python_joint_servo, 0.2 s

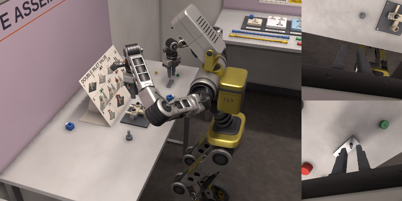R joints 79 79 -82 125 -93 89 -105, 343 -318 59, 0 0 -100, -49 -87 0, 22. L joints 144 65 -104 109 -56 115 -130, 319 301 322, 0 0 -100, 1 -100 0, 23. Torso joints 381. Base. Camera -211 1453 1190, 30 -76 -58, -94 -35 -2
right.servo_j([1.376, 1.372, -1.423, 2.173, -1.628, 1.554, -1.835])
right.gripper.move(0.022)
left.servo_j([2.509, 1.133, -1.809, 1.906, -0.977, 2.011, -2.271])
left.gripper.move(0.023)
torso.move(0.381)
base.move(0.000, 0.000, 0.000)

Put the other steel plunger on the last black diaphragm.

right.servo_j([1.372, 1.369, -1.425, 2.172, -1.633, 1.550, -1.833])
